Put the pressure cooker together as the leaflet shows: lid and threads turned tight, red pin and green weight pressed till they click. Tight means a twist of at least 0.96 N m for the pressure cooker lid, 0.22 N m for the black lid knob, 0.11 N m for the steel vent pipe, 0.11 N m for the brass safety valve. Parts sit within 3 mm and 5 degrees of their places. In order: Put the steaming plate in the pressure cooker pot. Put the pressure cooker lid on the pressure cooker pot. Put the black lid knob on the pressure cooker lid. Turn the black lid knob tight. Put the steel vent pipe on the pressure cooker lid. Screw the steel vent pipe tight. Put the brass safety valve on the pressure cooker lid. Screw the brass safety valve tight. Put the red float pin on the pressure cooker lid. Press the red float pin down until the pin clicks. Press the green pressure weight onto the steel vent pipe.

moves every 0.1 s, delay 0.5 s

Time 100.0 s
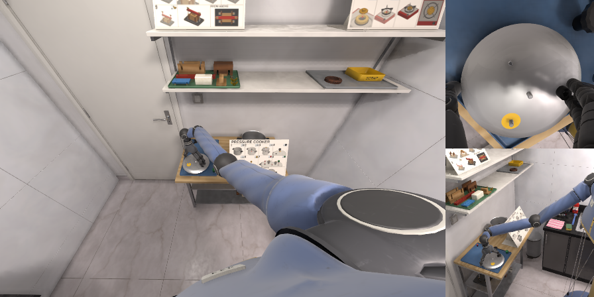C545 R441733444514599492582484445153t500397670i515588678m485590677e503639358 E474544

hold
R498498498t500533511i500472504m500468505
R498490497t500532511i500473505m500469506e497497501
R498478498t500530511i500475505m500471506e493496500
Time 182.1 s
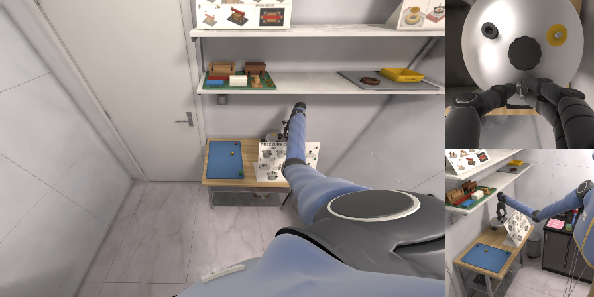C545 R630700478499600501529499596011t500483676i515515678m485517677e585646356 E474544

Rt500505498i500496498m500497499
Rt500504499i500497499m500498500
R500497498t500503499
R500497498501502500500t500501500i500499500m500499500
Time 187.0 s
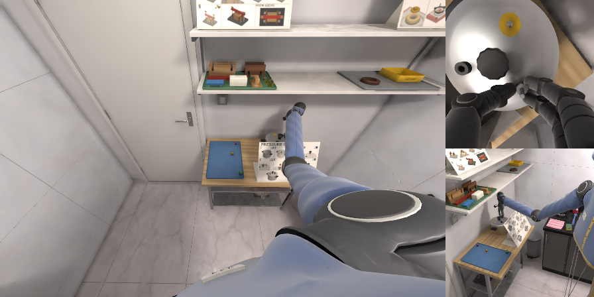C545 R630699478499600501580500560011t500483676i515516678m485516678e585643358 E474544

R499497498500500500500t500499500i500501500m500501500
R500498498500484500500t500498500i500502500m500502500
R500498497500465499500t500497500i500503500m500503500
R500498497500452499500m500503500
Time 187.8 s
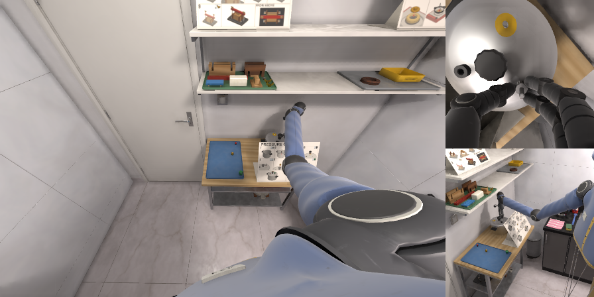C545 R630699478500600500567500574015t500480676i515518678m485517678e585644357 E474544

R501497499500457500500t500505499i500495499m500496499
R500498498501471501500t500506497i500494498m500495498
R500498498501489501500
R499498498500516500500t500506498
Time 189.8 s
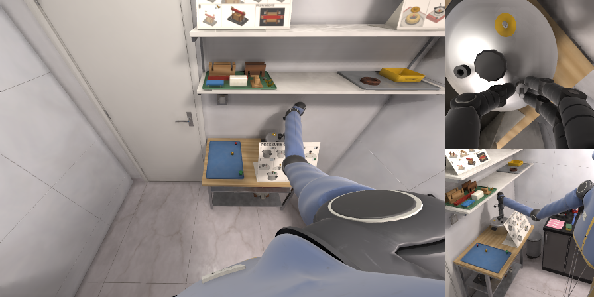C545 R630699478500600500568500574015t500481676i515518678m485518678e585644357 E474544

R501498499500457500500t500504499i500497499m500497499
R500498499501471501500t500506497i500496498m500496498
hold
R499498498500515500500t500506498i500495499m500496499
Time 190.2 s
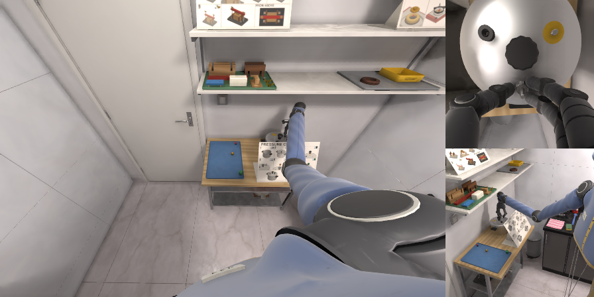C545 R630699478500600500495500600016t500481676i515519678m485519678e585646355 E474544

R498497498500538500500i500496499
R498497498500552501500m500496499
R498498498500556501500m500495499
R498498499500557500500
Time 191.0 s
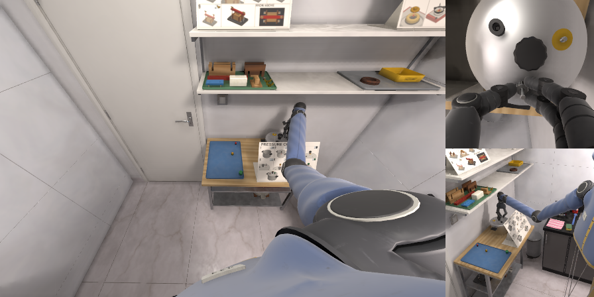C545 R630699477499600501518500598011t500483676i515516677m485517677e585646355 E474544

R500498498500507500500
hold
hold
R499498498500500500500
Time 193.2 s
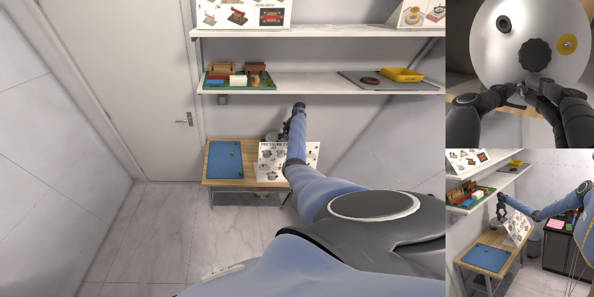C545 R630699478500600500470500595013t500482677i515517679m485517679e585646355 E474544

R498497499500557500500t500504499
R498498499500558500500t500505498i500498499m500496498
R498498499500556501500t500506498i500497499m500495498
R499498499500548500500
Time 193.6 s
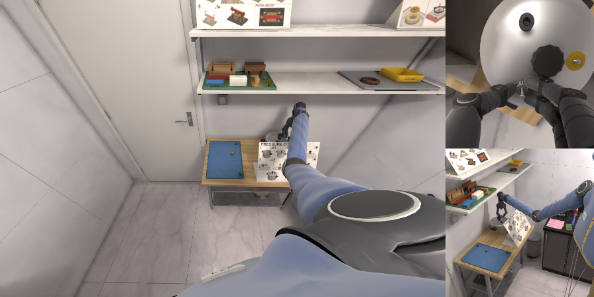C545 R630699478499600501468499595012t500483676i515516677m485517678e585646355 E474544

R499497499500538500500t500504498i500498499m500497499
R499497499500524500500t500501500i500499500m500499500
R500497499500508500500t500499500i500501500m500501500
R500497498500485499500t500498500i500503500m500503500
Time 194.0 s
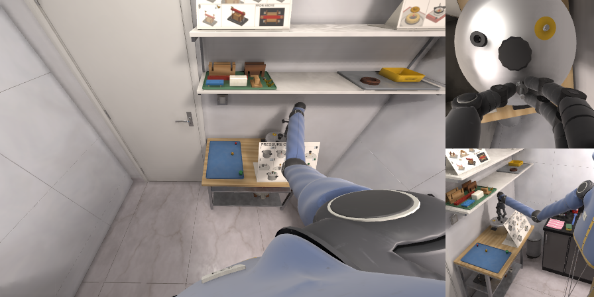C545 R630699478499600501548500588011t500483676i515516677m485517677e585645356 E474544

R500498498500465499500t500498500
R500498497500452499500
R501498498500447499500
R501498498500445500500t500499500
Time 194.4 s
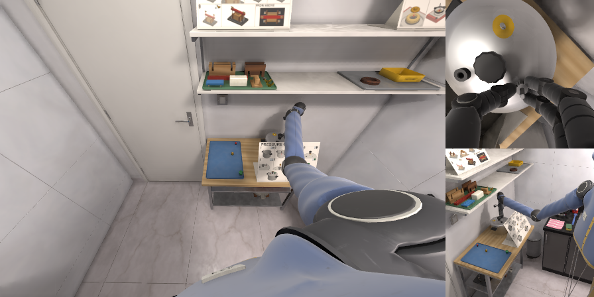C545 R629699478499600501583500556012t500482676i515516677m485517677e585644357 E474544

R501498498500447500500t500503500i500498501m500497501
R501498498501450500500
R501498498501457500500i500497501m500496500
R500497499500472500500t500501500i500501500m500500499
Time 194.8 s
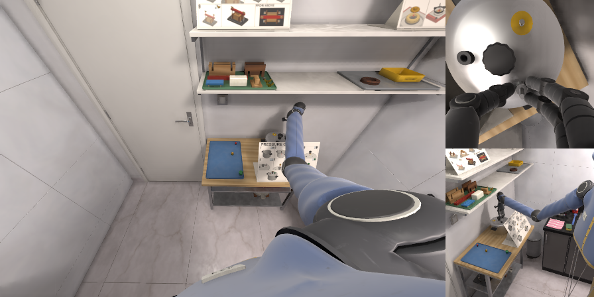C545 R630699478500600500543500590017t500480676i515519677m485519677e585646355 E474544

Rt500503499i500498499m500498499
R499498498500515500500t500506497i500496498m500496498
R498498498500538501500t500507497
R498498498500552501500t500508497i500496498m500495498
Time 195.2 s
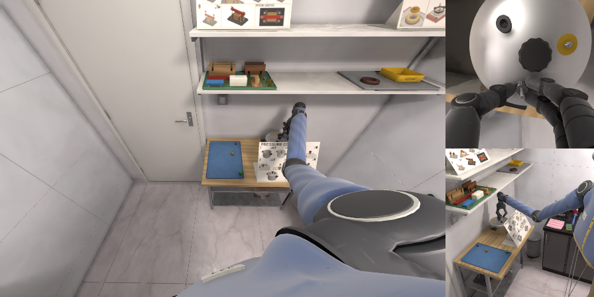C545 R630699478500600501470499595014t500482677i515518678m485517678e585646355 E474544

R498497499500557500500t500507498i500496499
R498497499500558500500m500495499
R498497499500557500500i500497499
R499498499500549500500
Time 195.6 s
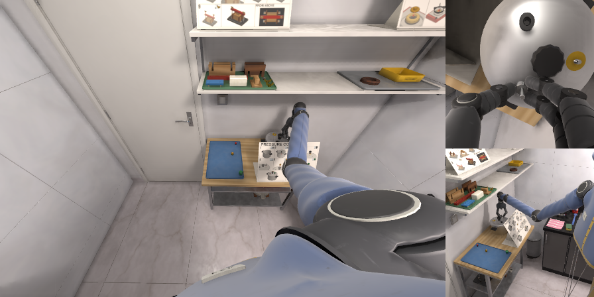C545 R630699478500600500468500595012t500483676i515517677m485517678e585646355 E474544

R499497499500538500500
R499497499500522500500
R500498499500508499500
Rt500505498i500497499
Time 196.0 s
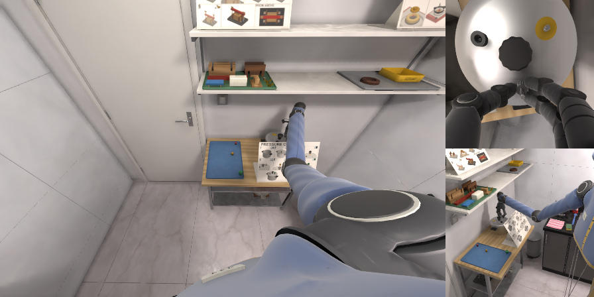C545 R630699478499600500547500588011t500483676i515516677m485517678e585645356 E474544

R500497498500500500500t500504498i500498500m500497499
hold
R500498499500502500500t500501500i500499500m500499500
R499498498500501500500t500499500i500501499m500501500
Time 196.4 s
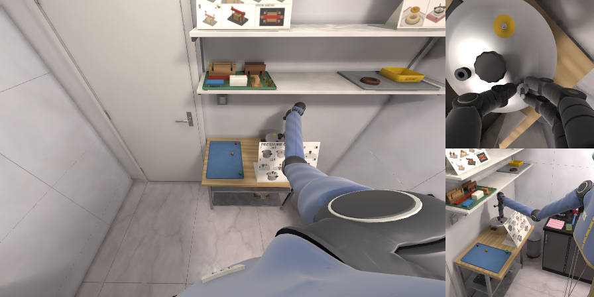C545 R629699478499600500582500558011t500484676i515516677m485516678e585644357 E474544

R499497498500484500500t500498500i500502500m500502500
R500498498500465499500t500497500i500504500m500503500
R501498498501452499500m500503500
R501498497501447500500
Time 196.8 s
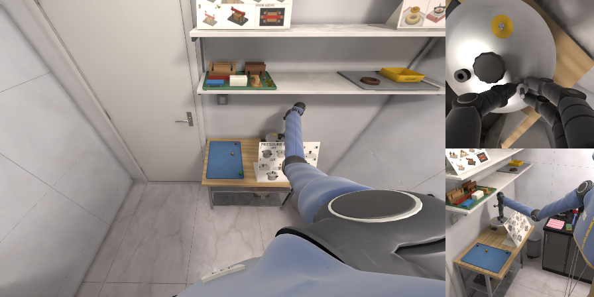C545 R629699478500600500582500557011t500483676i515516678m485516678e585644357 E474544

R501497497500446500500t500498500i500500501
R501498498500447499500t500504500i500497501m500496500
R501498499501451500500i500496500m500495500
R501498499501458500500t500501500i500499500m500499500
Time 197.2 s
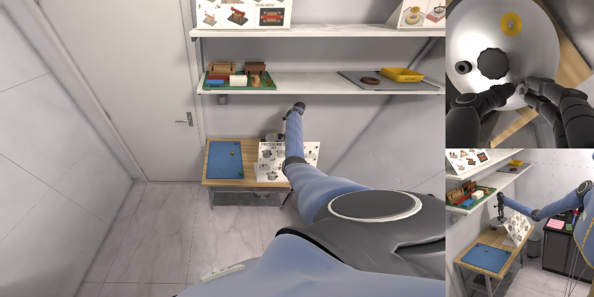C545 R630699478500600500560500580016t500480676i515519677m485518678e585645356 E474544

R500498498500471500500t500503499i500497499m500498499
R499498498t500506497i500495498m500496498
R499497498500515501500t500508497i500494498m500495498
R499497498500538501500t500506498i500496499
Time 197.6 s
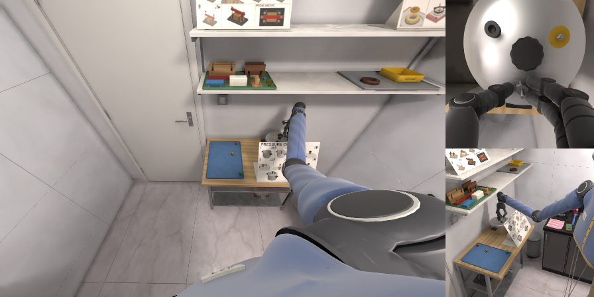C545 R630699478501600500486500599016t500480677i515519678m485519678e585646355 E474544

R498497498500552500500t500505499m500496499
R498497499500556500500t500505498m500495498
R498497499500557500500t500506498
R498497499500556500500i500496498m500494498
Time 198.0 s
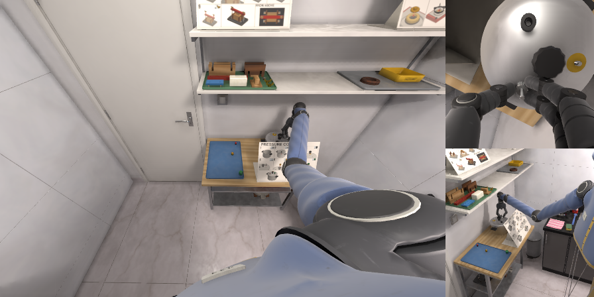C545 R630700478500600500455500589012t500482676i515516677m485517678e585646356 E474544

R499498499500548500500t500507497
R499498499500538500500t500505498i500497499m500495499
R499497498500524500500t500502500i500499500m500499500
R499497498500508500500t500499500i500501500m500501500
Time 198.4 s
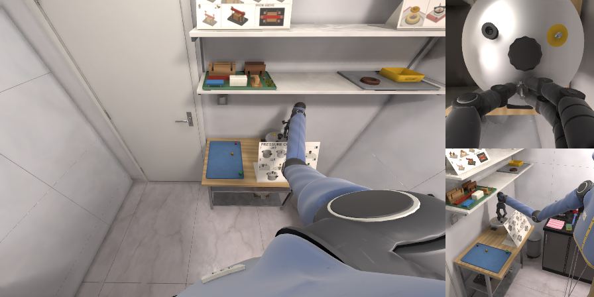C545 R630699478499600500528500596011t500483676i515515678m485517678e585646356 E474544

R500498498500485499500t500498500i500502500m500502500
R500498498500465499500t500497500i500503500m500503500
R500498497500452499500m500503500
R501497497500447500500i500502500m500502500
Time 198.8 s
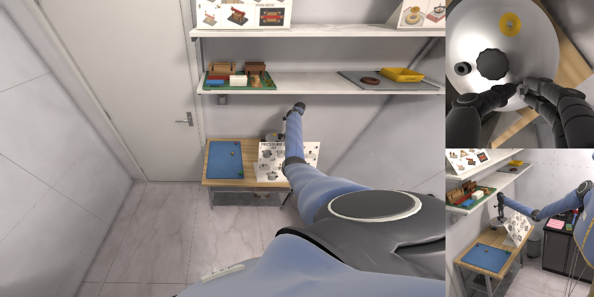C545 R629700478499600501581500559011t500483676i515516677m485517678e585644357 E474544

R501498498500445500500t500498500
R501498499501445500500t500504500i500496500m500496500
R500498499501450500500m500495500
R501498498500458500500
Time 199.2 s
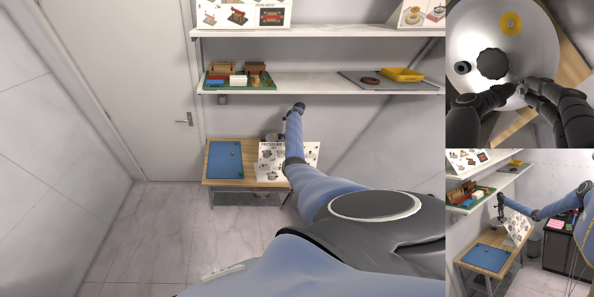C545 R630699478500600500561500580016t500480676i515518678m485519678e585646356 E474544

R501498498500472500500t500502499i500500499m500499500
Rt500504498i500498499m500498499
R499497498500515500500t500507497i500495498m500496498
R498497498500538501500t500506497
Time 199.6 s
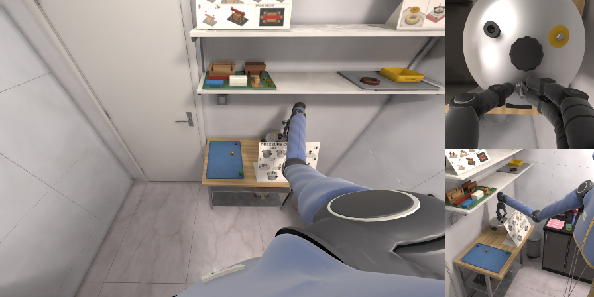C545 R630699478500600500485500599016t500481677i515518678m485519678e585646355 E474544

R498497498500551501500t500507497i500494498m500495498
R497497499500556500500
R498497499500557500500
R498497499500556500500
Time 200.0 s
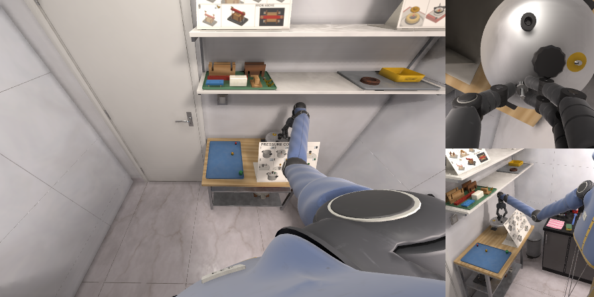C545 R630700478500600500456500590012t500483676i515517678m485517678e585646356 E474544

R499497499500548500500
R499497499500538500500
R499497498500522500500
hold
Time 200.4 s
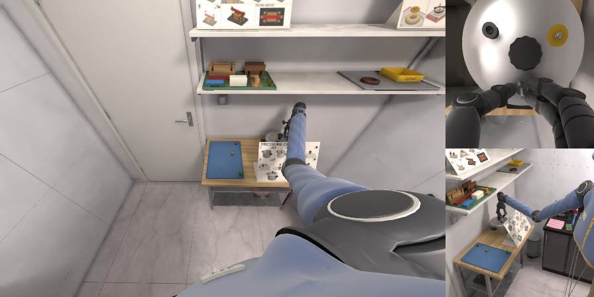C545 R630700478499600500528500596011t500483676i515515677m485517678e585646356 E474544

Rt500505499i500496499m500496499
Rt500506498m500495498
Rt500505499i500496499m500496499
R500498498500501500500t500502499i500498499m500499499
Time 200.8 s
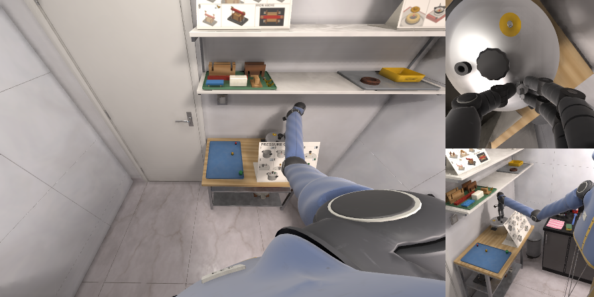C545 R629700478499600501580500560011t500483676i515515677m485516678e585644357 E474544

R500499499500500500500t500499500i500500499m500501500
R500498498500484499500t500498500i500502500m500502500
R500498498500465499500t500497499i500503500m500503500
R500498498500453499500t500498499
R500498498500447500500
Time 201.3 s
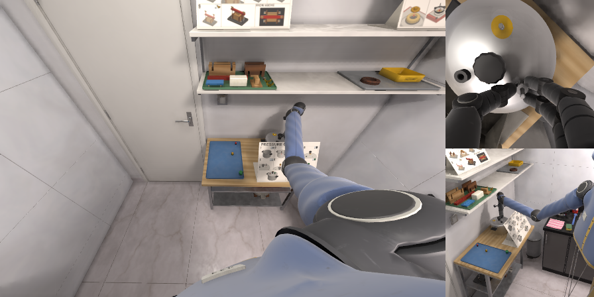C545 R629699478499600501583500557011t500483676i515516678m485517678e585644357 E474544

R501498497500445500500t500499500i500501500
R501498498501445500500t500502501i500497501m500497501
R501498498501450500500t500503501m500496501
R501498499500458500500i500496500m500496500
